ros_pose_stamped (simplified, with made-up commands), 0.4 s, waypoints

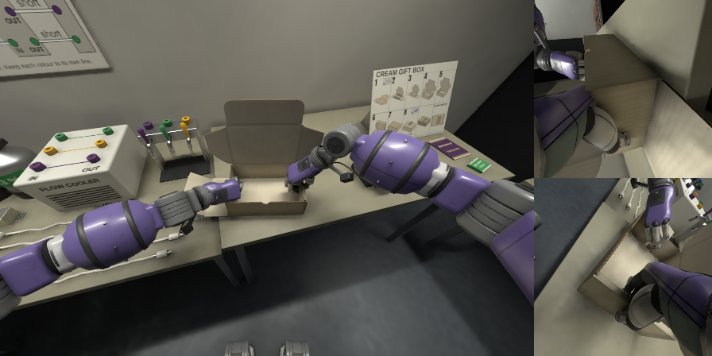R 513 -115 44, 16 -21 -96, 1 98 -21, 6, tips 14 41 123, 23 63 123, 6 61 122, -11 43 53. L 533 120 41, 85 5 -53, -5 100 1, 0, tips 13 -39 124, 24 -50 124, 7 -50 125, -10 -43 56. Base. Head 0 50. Camera 156 1 520, 65 0 -76, 0 -100 0
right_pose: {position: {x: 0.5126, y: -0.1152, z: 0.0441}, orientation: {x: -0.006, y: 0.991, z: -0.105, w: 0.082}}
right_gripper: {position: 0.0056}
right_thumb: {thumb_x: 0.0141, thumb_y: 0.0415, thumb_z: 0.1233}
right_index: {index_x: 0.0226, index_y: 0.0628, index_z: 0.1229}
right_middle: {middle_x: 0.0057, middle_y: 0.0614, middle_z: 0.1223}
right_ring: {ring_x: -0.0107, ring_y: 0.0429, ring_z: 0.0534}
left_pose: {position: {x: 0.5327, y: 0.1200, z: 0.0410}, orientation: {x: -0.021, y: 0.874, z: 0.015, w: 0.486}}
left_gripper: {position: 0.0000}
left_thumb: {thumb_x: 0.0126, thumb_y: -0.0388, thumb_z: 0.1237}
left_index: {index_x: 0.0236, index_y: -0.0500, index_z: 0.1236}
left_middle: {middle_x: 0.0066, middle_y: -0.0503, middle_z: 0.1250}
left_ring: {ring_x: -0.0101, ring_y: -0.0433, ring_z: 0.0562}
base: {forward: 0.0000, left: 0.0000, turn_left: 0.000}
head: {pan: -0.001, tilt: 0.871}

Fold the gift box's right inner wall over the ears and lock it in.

right_pose: {position: {x: 0.5097, y: -0.1234, z: 0.0493}, orientation: {x: -0.012, y: 0.994, z: 0.010, w: 0.107}}
right_gripper: {position: 0.0000}
right_thumb: {thumb_x: 0.0168, thumb_y: 0.0603, thumb_z: 0.1164}
right_index: {index_x: 0.0227, index_y: 0.0613, index_z: 0.1236}
right_middle: {middle_x: 0.0057, middle_y: 0.0588, middle_z: 0.1217}
right_ring: {ring_x: -0.0106, ring_y: 0.0428, ring_z: 0.0560}
left_pose: {position: {x: 0.5317, y: 0.1209, z: 0.0292}, orientation: {x: -0.019, y: 0.873, z: 0.019, w: 0.486}}
left_gripper: {position: 0.0003}
left_thumb: {thumb_x: 0.0208, thumb_y: -0.0783, thumb_z: 0.1007}
left_index: {index_x: 0.0189, index_y: -0.0346, index_z: 0.1153}
left_middle: {middle_x: 0.0037, middle_y: -0.0312, middle_z: 0.1127}
left_ring: {ring_x: -0.0100, ring_y: -0.0425, ring_z: 0.0567}
base: {forward: 0.0001, left: 0.0001, turn_left: 0.000}
head: {pan: 0.001, tilt: 0.870}
